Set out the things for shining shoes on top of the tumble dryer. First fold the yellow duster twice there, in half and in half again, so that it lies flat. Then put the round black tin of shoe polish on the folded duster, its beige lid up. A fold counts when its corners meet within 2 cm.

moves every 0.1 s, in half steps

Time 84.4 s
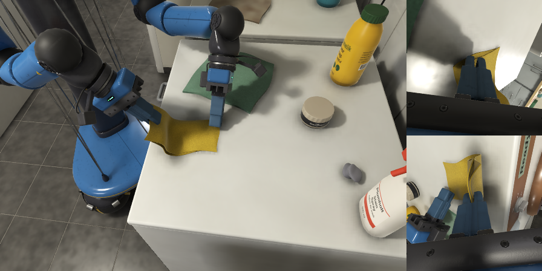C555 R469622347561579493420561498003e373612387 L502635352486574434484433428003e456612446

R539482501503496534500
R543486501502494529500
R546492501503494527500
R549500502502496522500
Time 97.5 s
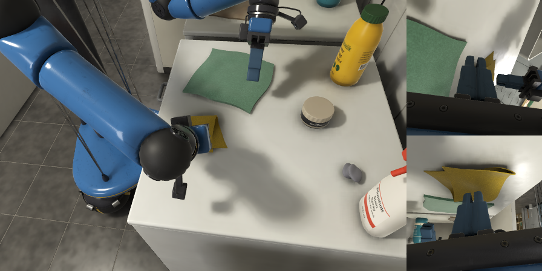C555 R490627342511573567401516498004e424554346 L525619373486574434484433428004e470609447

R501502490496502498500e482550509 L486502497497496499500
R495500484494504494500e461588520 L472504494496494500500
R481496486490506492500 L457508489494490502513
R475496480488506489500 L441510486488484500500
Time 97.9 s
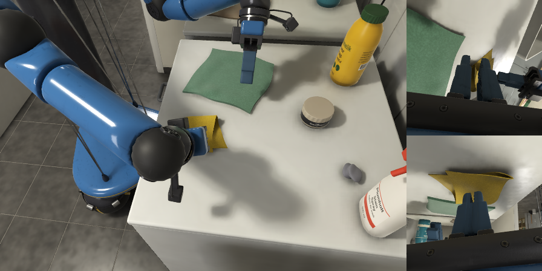C555 R489627339515576563402520500004e417571350 L519620372488572432488431429017e464611449

R474496474487508487500 L427514483485482502508
R476496470484508486500 L423514483485480502500
R480498472484508486500 L429516481487482501503
R482498476488506489500 L447520477488486500500
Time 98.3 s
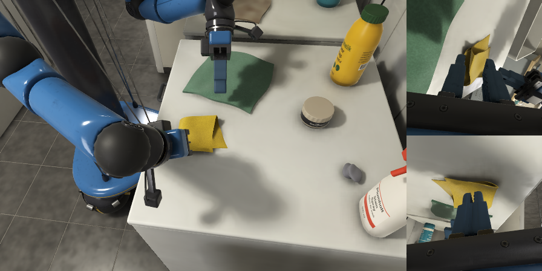C555 R484626333527580553405530503004e407584353 L503624367498564424498424436028e446614459

R485498481490504492500 L467524471491492501500
R494498490 L483526470
R500500496499502498500 L494522475
L499512487
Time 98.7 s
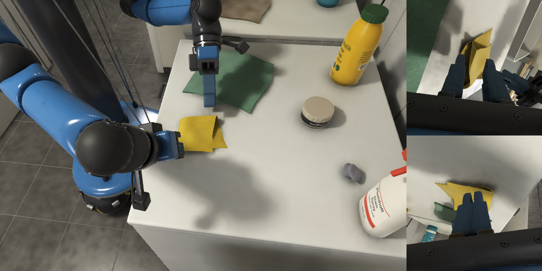C555 R482626330531582549406534504004e404587354 L499628362501562421500421438028e443615461

hold
hold
hold
hold
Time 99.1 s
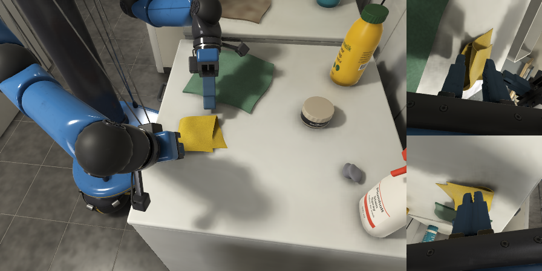C555 R482626330532581549406534504004e404587354 L499629361501561421500421439028e443615461

L500504493500500500494
L499510484500500500492
L500510481
L499508484
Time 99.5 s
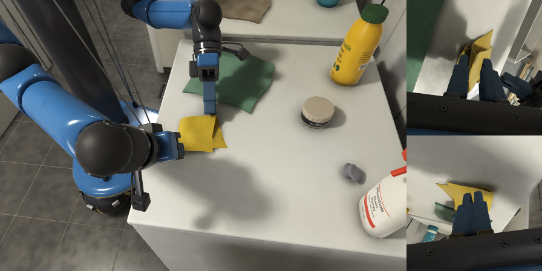C555 R482626330532581549406534504004e404587354 L499631358501561421500421439020e444614460

L499506484
L500504486500500500492
L501504490
L500504493500500500495
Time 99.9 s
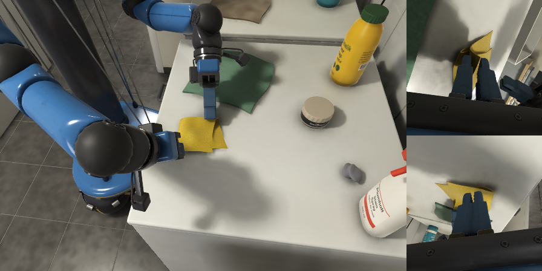C555 R482626330532581549406534504004e404587354 L499632355501562421501421438012e445614458

hold
L500502500500500500495
L498504501
hold
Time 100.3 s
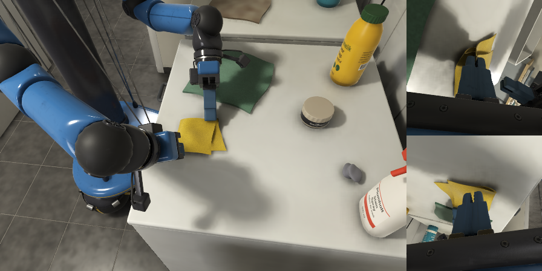C555 R482626330532581549406534504004e404587354 L499633355501562421500421438002e445614458

L498500501
hold
hold
L497490502497500488500
L495480503494502475500
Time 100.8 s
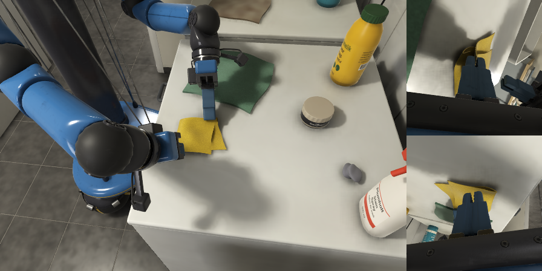C555 R482626330532581549406534504004e404587354 L498632355504560420495420440002e444614459

L492474503492502469500
L490474504490502466500
L486474504490504466500
L484474505490504466500
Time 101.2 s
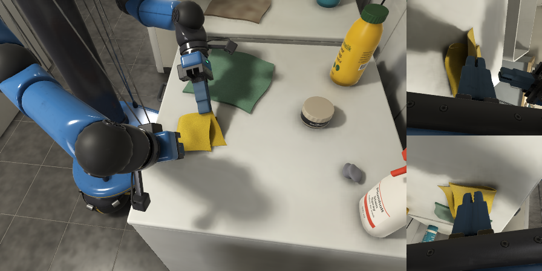C555 R482626330532581549406534504004e404587354 L496627355515554417477420444002e439615465

L483476504490502466500
L482476505490502466500
L478478507490504466500
L475480506490504466500
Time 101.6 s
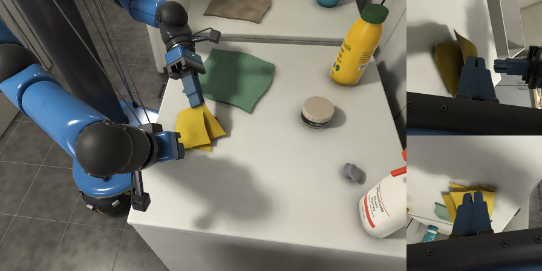C555 R482626330532581549406534504004e404587354 L491621357527541413452427451002e434614473

L474482505490504466500
L473482506492504465500
L473486506494502468500
L474490505495502474500
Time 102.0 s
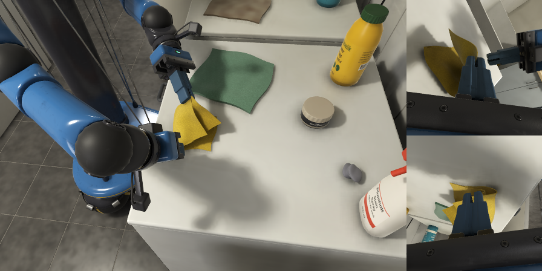C555 R482626330532581549406534504004e404587354 L486618358534529410435439456002e432612481

L485494502498502485500
hold
L500500500499500498500
hold
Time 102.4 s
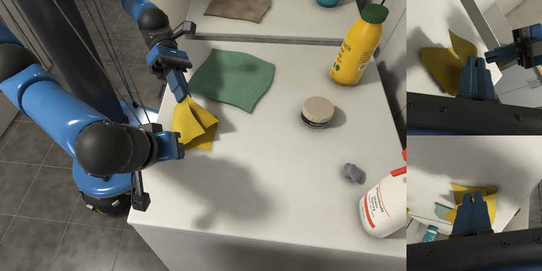C555 R482626330532581549406534504004e404587354 L484617358535526410432441457002e432612483

hold
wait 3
L491498501500504488500
L482498502501506476500
L476498503501508471500
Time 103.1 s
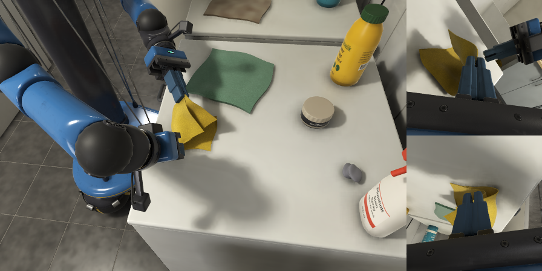C555 R482626330532581549406534504004e404587354 L483617358535523409426448458002e432611485

L474498505501510468500
L474500505503510467500
L476502503506508468500
L476504503506508468500
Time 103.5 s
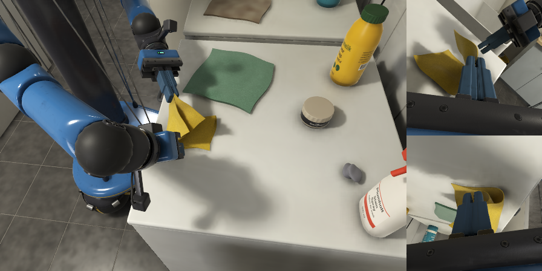C555 R482626330532581549406534504004e404587354 L478617359534518408414466462002e432610489

L476506503506508468500
L478506502507508467500
L478508502508508469500
L479508501508506471500
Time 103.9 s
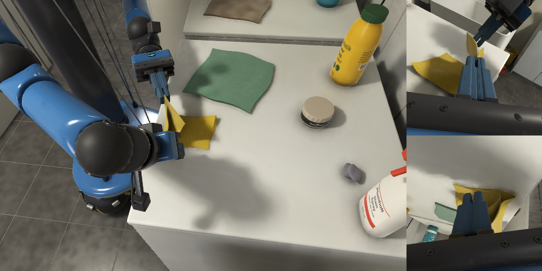C555 R482626330532581549406534504004e404587354 L472619360532515406406493467002e433609492

L485508502505504475500
L489504502503502486500
hold
hold
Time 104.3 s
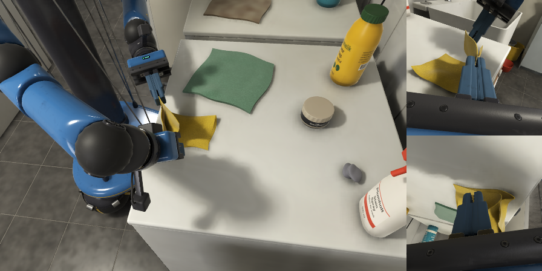C555 R482626330532581549406534504004e404587354 L470620360532514406405505468002e434609493

hold
hold
hold
hold
